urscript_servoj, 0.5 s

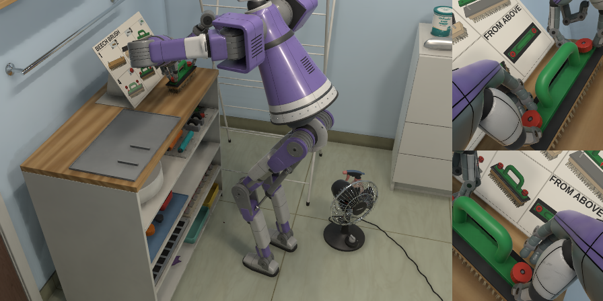R joints 58 31 -27 100 51 -76 3, 538 -125 67, -10 13 -99, 85 53 -1, 36, tips 15 21 124, 24 72 125, 6 72 125, -10 40 65. L joints 112 39 -110 113 41 -47 80, 495 33 68, -6 -16 -99, -94 33 0, 19, tips 16 -29 124, 24 -63 125, 6 -62 125, -11 -43 56. Torso joints 426. Base. Camera -819 1501 1081, 47 -66 -59, -83 -56 -3
servoj([1.0089, 0.5450, -0.4774, 1.7433, 0.8981, -1.3279, 0.0525]) # right
rq_move(159) # right
set_thumb([0.015, 0.021, 0.124]) # right
set_index([0.024, 0.072, 0.125]) # right
set_middle([0.006, 0.072, 0.125]) # right
set_ring([-0.010, 0.040, 0.065]) # right
servoj([1.9555, 0.6858, -1.9198, 1.9775, 0.7216, -0.8284, 1.3942]) # left
rq_move(204) # left
set_thumb([0.016, -0.029, 0.124]) # left
set_index([0.024, -0.063, 0.125]) # left
set_middle([0.006, -0.062, 0.125]) # left
set_ring([-0.011, -0.043, 0.056]) # left
set_torso([0.426])
set_base([0.000, 0.000, 0.0000])

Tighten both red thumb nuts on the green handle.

servoj([1.0995, 0.5432, -0.5088, 1.5818, 1.1351, -1.3480, -0.3038]) # right
rq_move(195) # right
set_thumb([0.016, 0.032, 0.122]) # right
set_index([0.023, 0.067, 0.125]) # right
set_middle([0.006, 0.067, 0.124]) # right
set_ring([-0.010, 0.040, 0.063]) # right
servoj([1.9573, 0.6864, -1.9204, 1.9775, 0.7249, -0.8255, 1.3903]) # left
rq_move(244) # left
set_thumb([0.011, -0.038, 0.121]) # left
set_index([0.023, -0.056, 0.123]) # left
set_middle([0.007, -0.058, 0.124]) # left
set_base([0.000, 0.000, -0.0001])
